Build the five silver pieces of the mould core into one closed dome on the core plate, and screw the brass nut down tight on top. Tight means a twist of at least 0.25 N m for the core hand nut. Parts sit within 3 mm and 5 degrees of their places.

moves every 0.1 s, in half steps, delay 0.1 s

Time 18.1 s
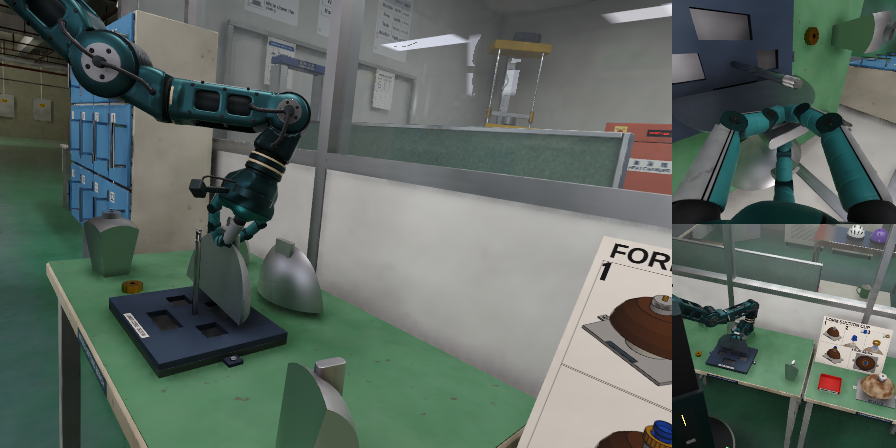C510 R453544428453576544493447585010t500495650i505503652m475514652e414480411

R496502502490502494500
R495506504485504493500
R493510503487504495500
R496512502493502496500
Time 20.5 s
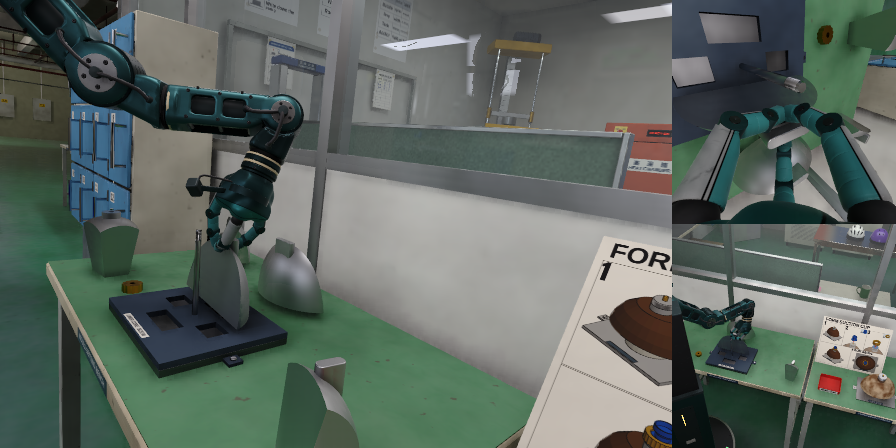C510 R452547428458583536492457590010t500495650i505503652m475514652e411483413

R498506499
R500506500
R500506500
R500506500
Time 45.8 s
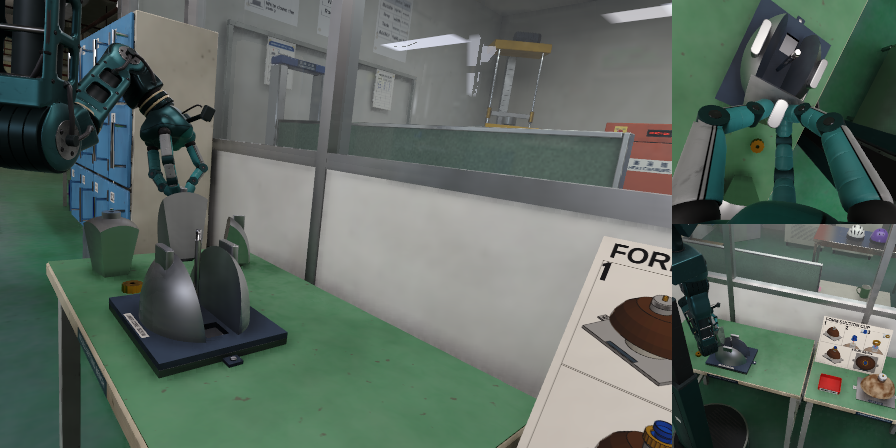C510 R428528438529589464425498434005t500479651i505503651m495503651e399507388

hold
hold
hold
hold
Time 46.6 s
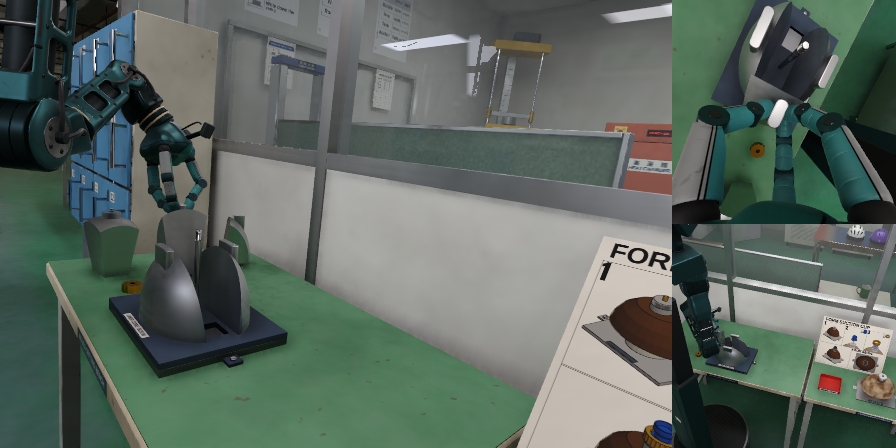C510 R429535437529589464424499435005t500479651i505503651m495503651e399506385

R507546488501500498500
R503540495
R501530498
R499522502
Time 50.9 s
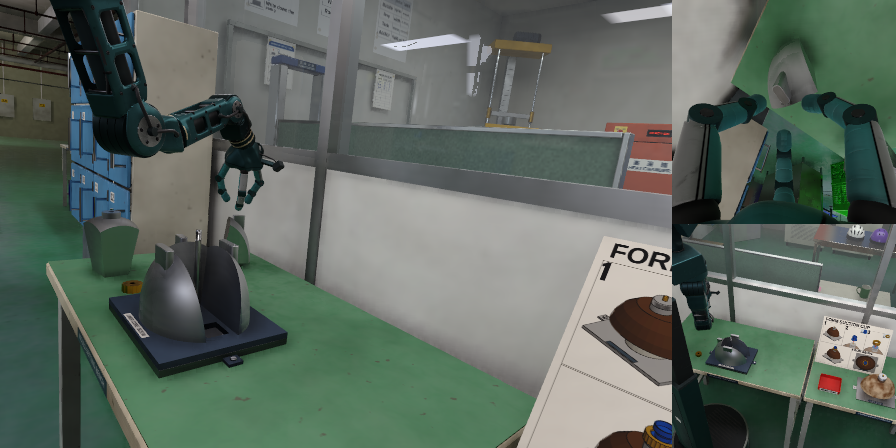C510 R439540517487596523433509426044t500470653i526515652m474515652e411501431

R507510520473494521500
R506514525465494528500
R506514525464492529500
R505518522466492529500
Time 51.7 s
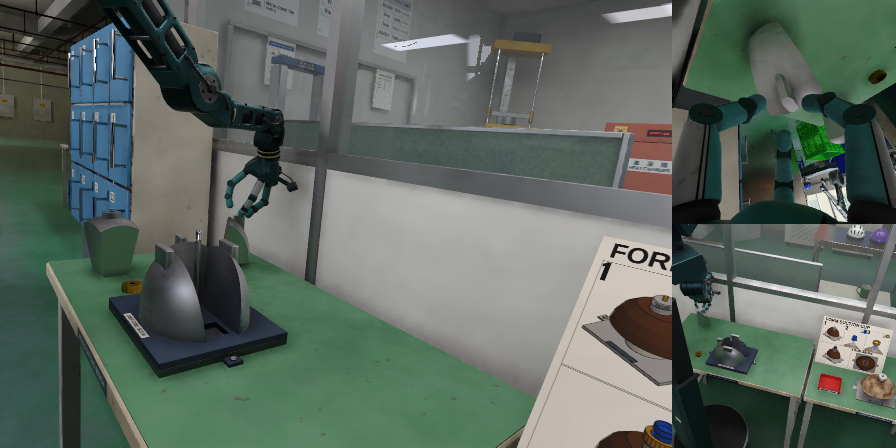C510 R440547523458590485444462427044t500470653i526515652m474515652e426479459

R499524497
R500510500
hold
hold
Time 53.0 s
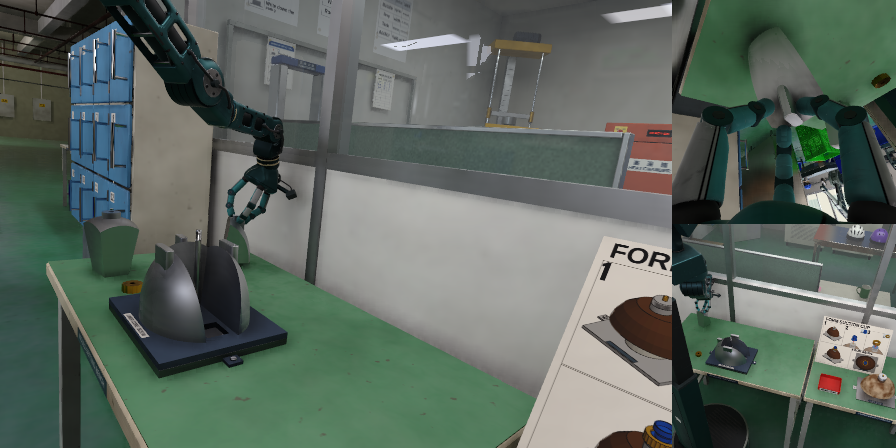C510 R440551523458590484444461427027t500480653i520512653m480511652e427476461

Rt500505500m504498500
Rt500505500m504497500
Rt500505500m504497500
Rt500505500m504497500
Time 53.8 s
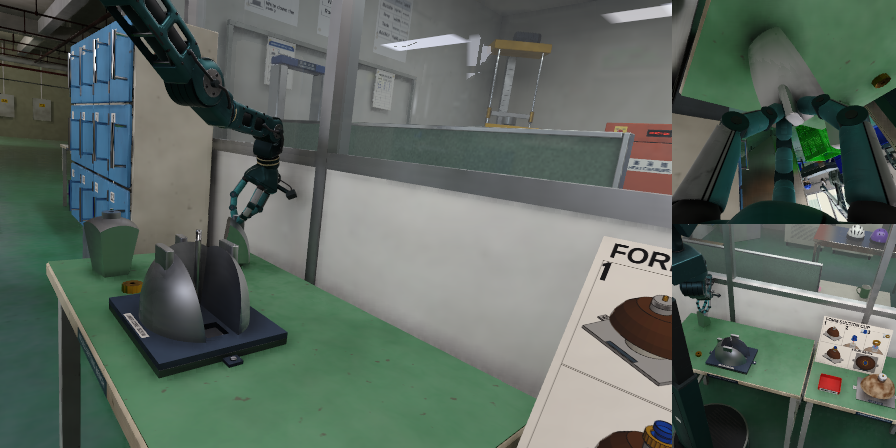C510 R440551523458590485444461427012t500493653i522513653m490506653e427476461

Rt500503498i498499499m502499498
Rt500513492i485491493m514492490
Rt500518489i478487488m521488485
Rm520489486
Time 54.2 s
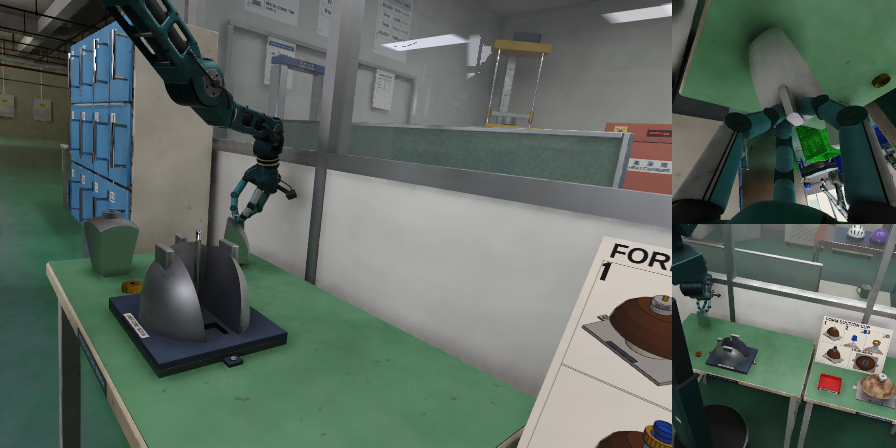C510 R440551523458590484444461427008t500495652i520512652m493504652e427476461

Rt500520487i477486486m523487483
Rt500523485i473484483m526485479
R500496500t500525483i471483481m528484477
R501482498
R503466495500502500500
R510456476501508498500
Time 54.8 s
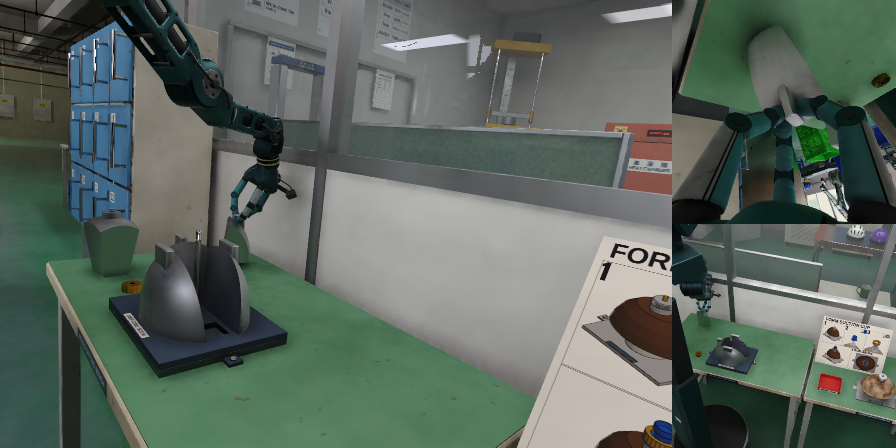C510 R440550523458590485444461427006t500495652i519511652m494503651e426477461

R522450452501514498500t500526482i470483479m529483475
R537448422501522498500t500529479i467481475m532482470
R554444406501528498500t500531475i464479471m535480465
R567446400498528499500t500533474i462478469m536479463
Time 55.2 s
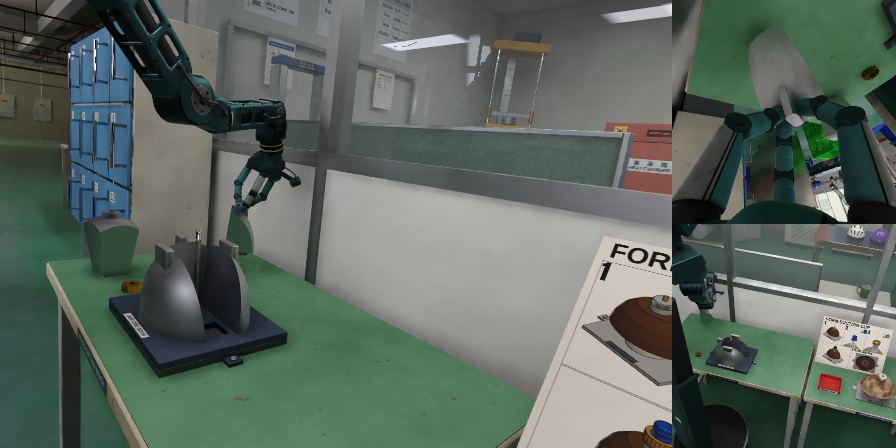C510 R444541515459590490436463432006t500495652i519511652m494503651e425487450

R575444405497526501500
R579446412497524501500
R579448419497522501500
R566456432497518501500
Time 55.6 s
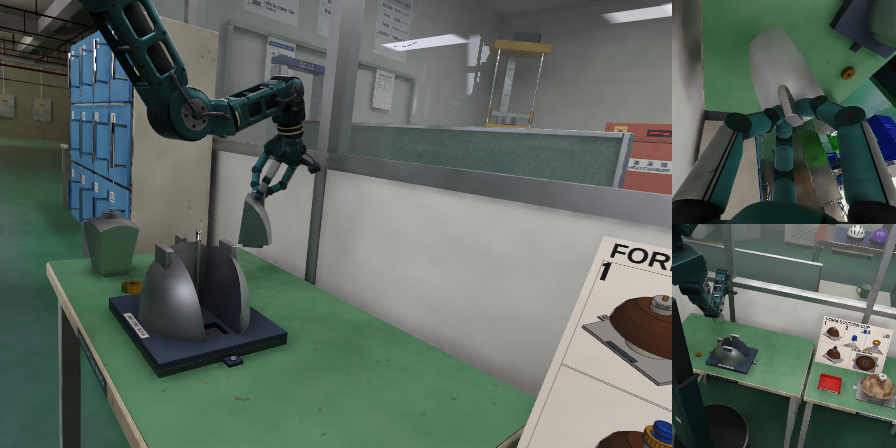C510 R458530495458591498424464446005t500495652i519511651m494503651e429493438

R550464451499514502500
R528478473499508502500
hold
hold
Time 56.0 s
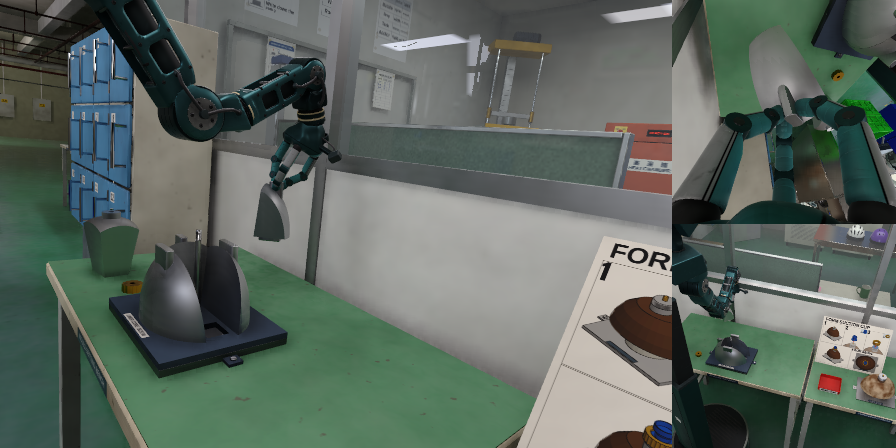C510 R469523484457590503419463455005t500495652i519511651m494503651e435492434

hold
hold
hold
B494500500
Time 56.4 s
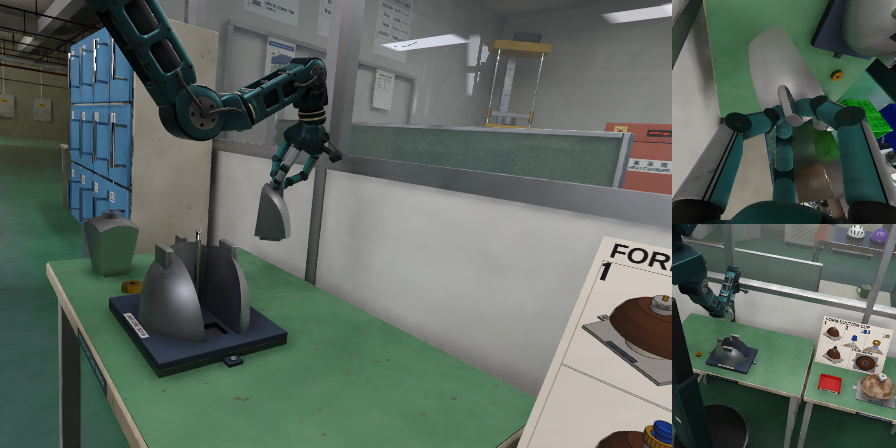C510 R469523484457590502419463455005t500495652i519511651m494503651e435492435

B483500500
B469500500
B457500500
B447500500
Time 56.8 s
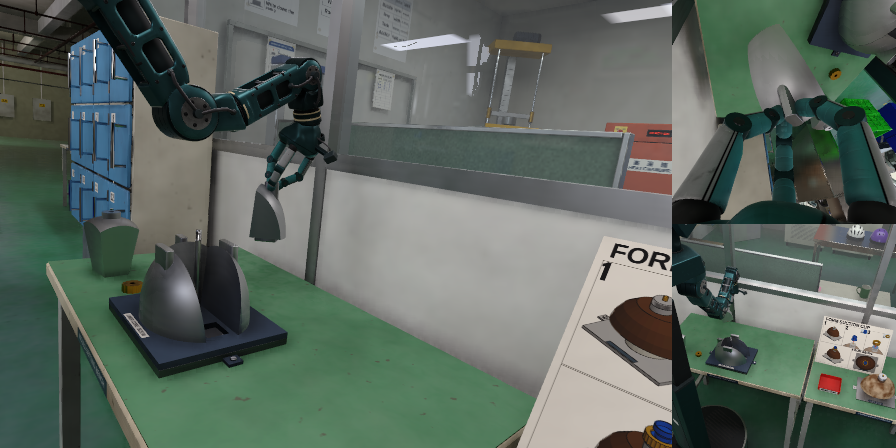C510 R465524483457590502419462455005t500495652i519511651m494503651e429492433

B440500500
B435500500
B433500500
B433500500
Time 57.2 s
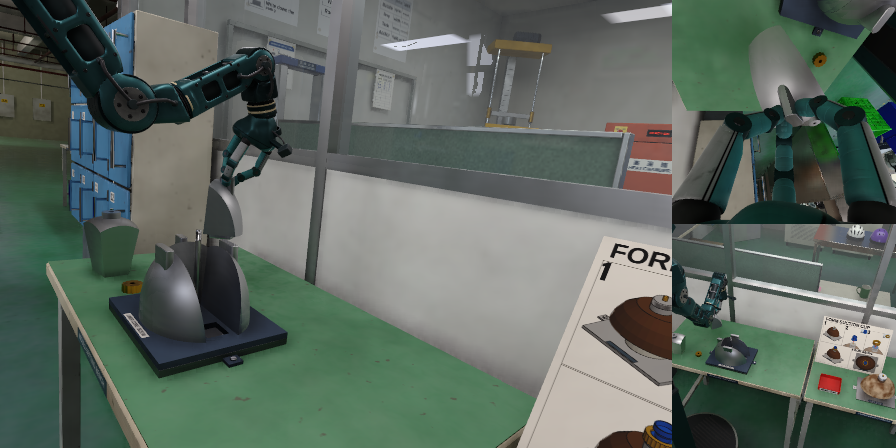C510 R440523475457590502419463455005t500495652i519511651m494503651e406492425

B436500500
B441500500
B448500500
B459500500
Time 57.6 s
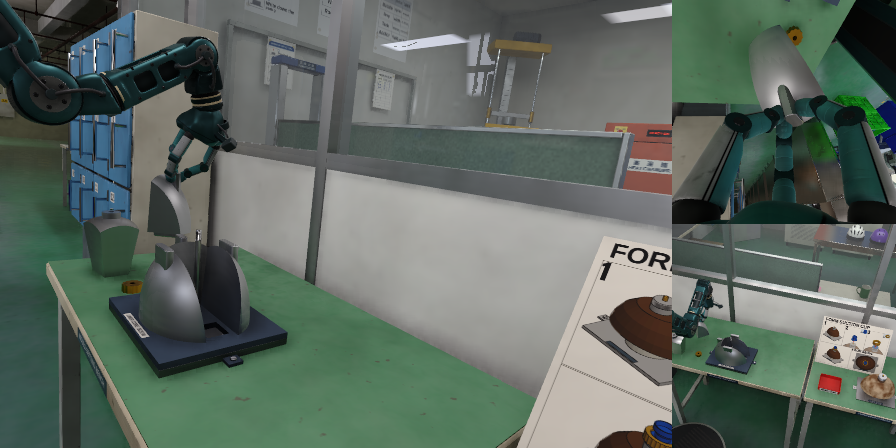C510 R414523467458591502419463455005t500495652i519511651m494503651e381492417

B471500500
B483500500
hold
hold
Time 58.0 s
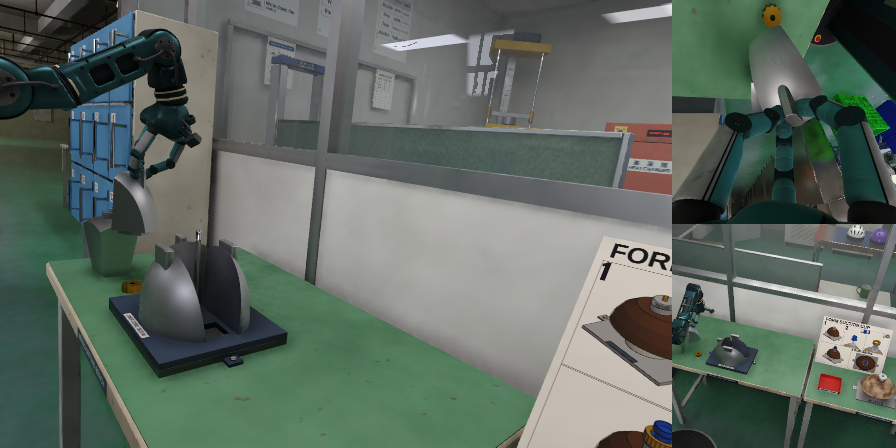C510 R401523463458591502419463455005t500495652i519511651m494503651e368492413

hold
hold
hold
hold
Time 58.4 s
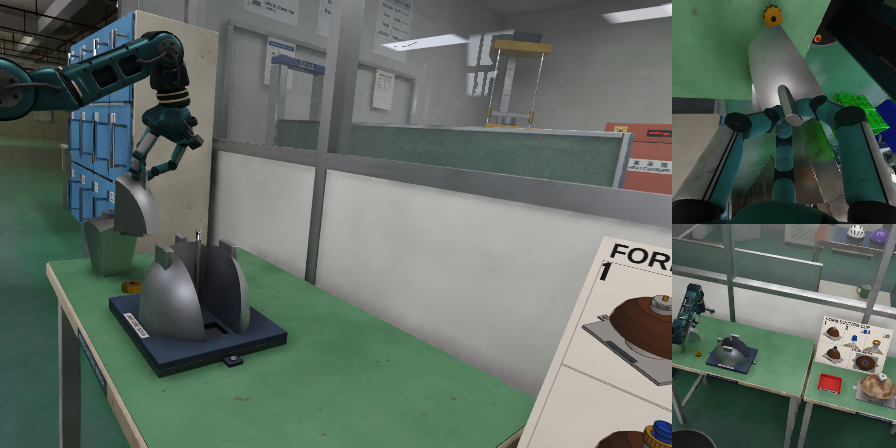C510 R402523463457590502419463455005t500495652i519511651m494503651e368492413

hold
hold
hold
R508492491500502500500
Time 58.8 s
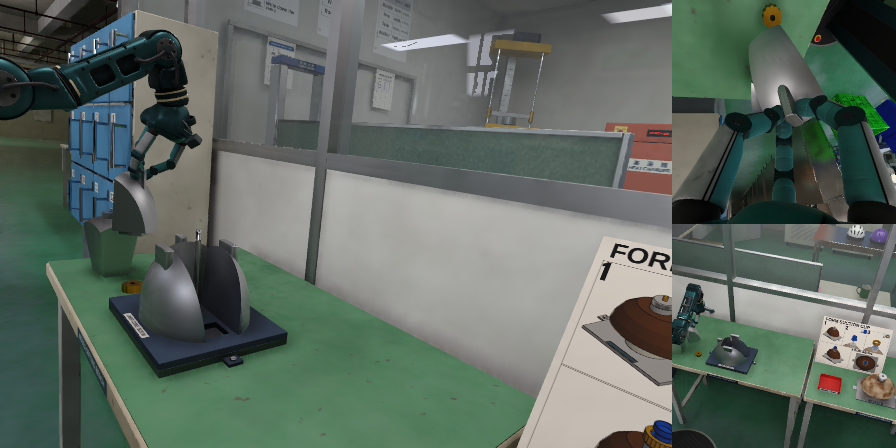C510 R402523463457590502419463455005t500495652i519511651m494503651e368492413

R521484477500506500500
R542468457502514501500
R562456439502522501500
R580446422502526501500
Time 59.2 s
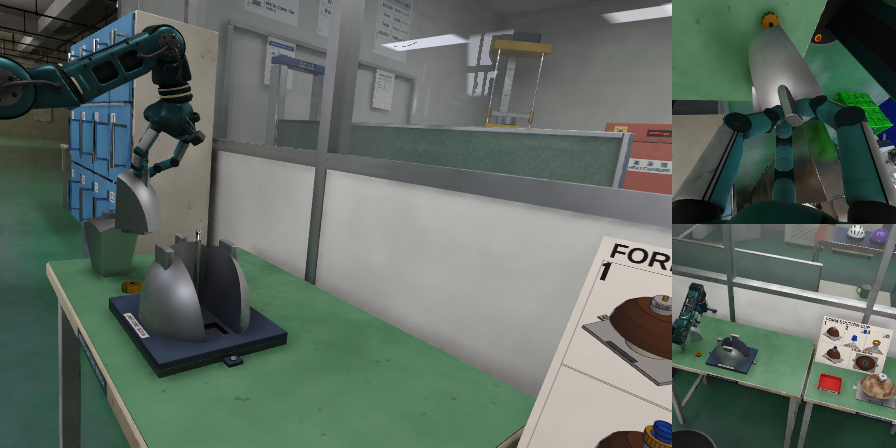C510 R406520459457590504417463459005t500495652i519511651m494503651e371491411

R586442414502528501500
R591440410502530501500
R593444411502532501500
R593452411500532500500
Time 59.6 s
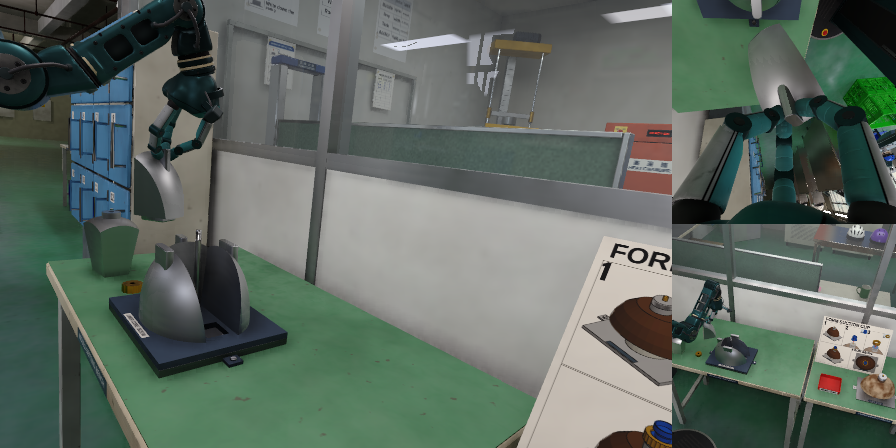C510 R424509442459590515410463475005t500495652i519511651m494503651e382486405

R593462411500530500500
R594478409498530499500
R594492409498530499500
R582514418498530499500
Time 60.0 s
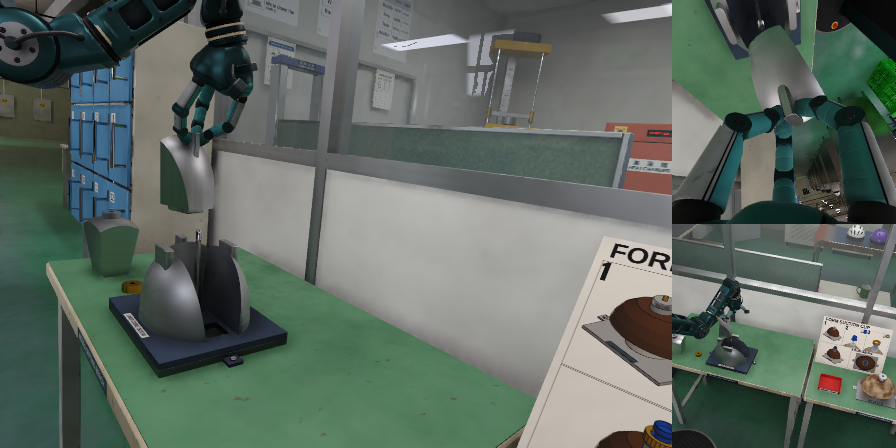C510 R443501424463590524407462496005t500495652i519511651m494503651e394478395

R568538433499530497500
R549572453501528498500
R534598467502526501500
R520604482499518502500
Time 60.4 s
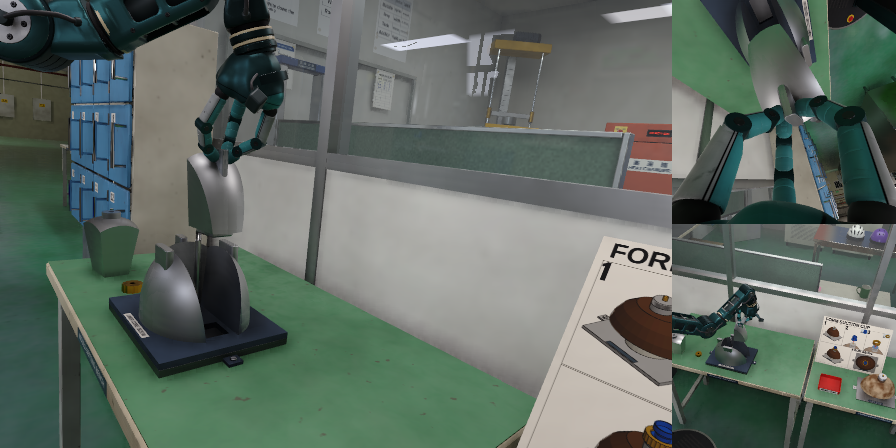C510 R459509410469589532409462516005t500495652i519511651m494503651e399474387

R511594493500512500500
R504578500
R499562502
R499534502
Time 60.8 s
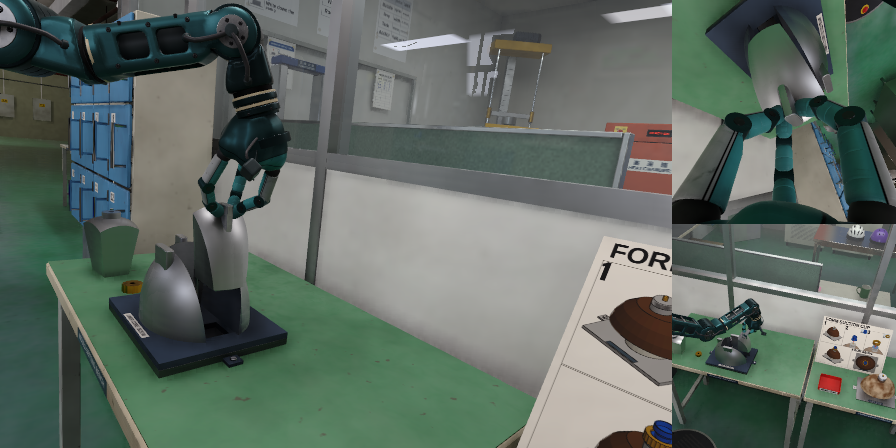C510 R462528407470589535411461524005t500495652i519511651m494503651e398476385

R497512501
hold
hold
hold
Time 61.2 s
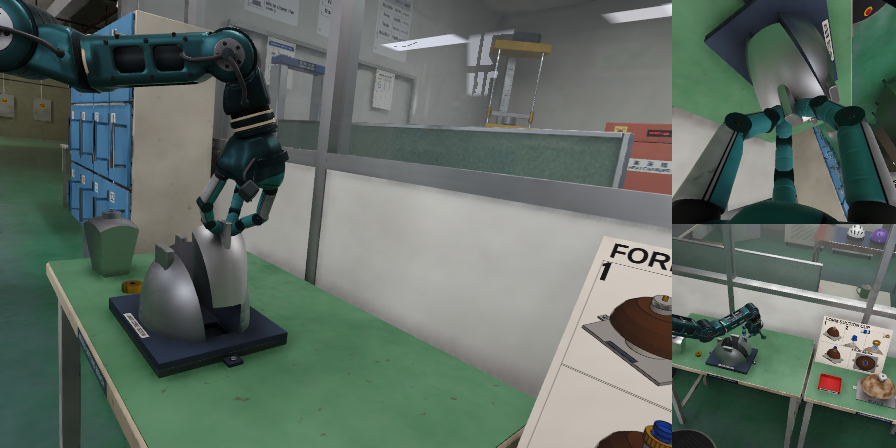C510 R462533407471589535411461524005t500495652i519511651m494503651e397477385

hold
R496512502
R491530507502500501500
R489544507
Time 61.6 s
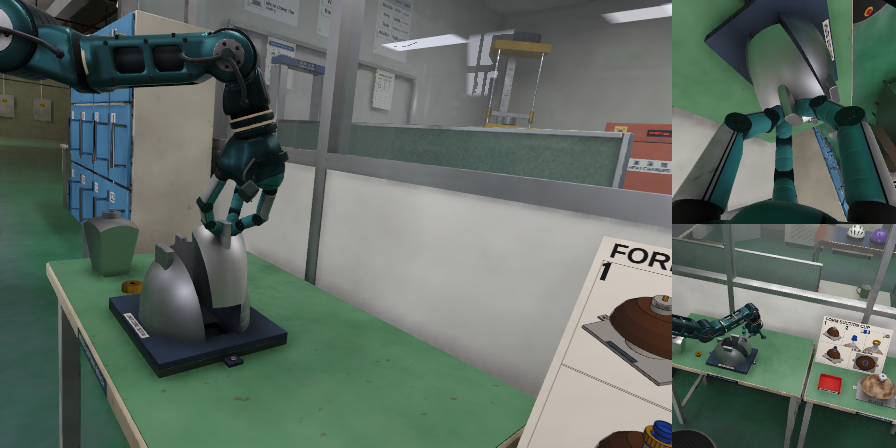C510 R462534407471589535411462524005t500495652i519511651m494503651e397478385

R491544507
R495538504
R498530503
R500520500
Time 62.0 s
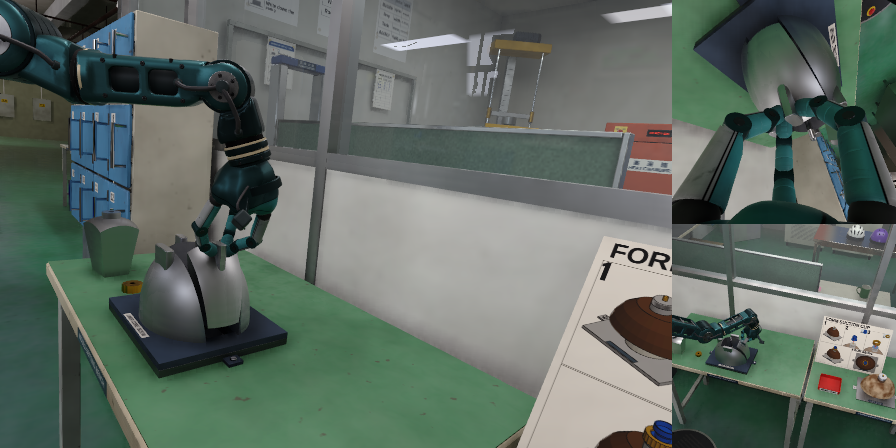C510 R460543408470589536411461524005t500495652i519511651m494503651e396479386

R499516497
R499512497
R500512500
R500506500
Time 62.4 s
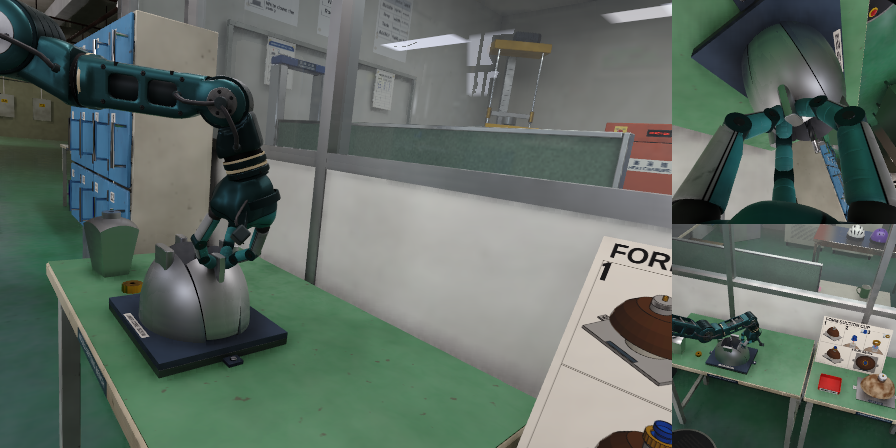C510 R460548408470589536411461524005t500495652i519511651m494503651e396478386

hold
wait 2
R500502500t500518489i479488488m521488485
R500500500t500499500i499500500m501500500
Ri501500500m499500500
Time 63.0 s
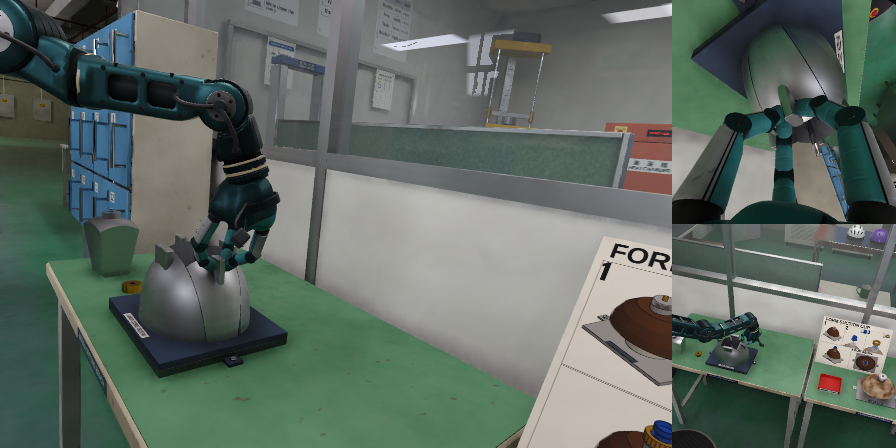C510 R460548408471589536411461524005t500495652i519511651m494503651e396478386

R499496502t500499500i501500500m499501500
R497484501t500499499i500500499m499500499
R497468501501500498500t500498499i501501499m499501499
R491456507499502490500t500487499i507504500m492505500
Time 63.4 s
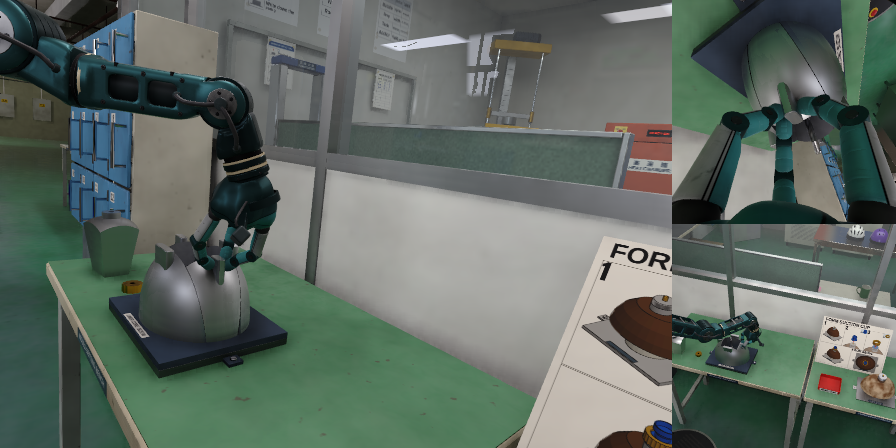C510 R460547409471589536411461524012t500492653i521512652m492505652e396478386

R482450515500504481500t500478499i513508501m486508501
R470454526500506469500t500480500i514508501m484509501
R461460535502508462500t500490500i508505500
R454466542501508456500i502501500
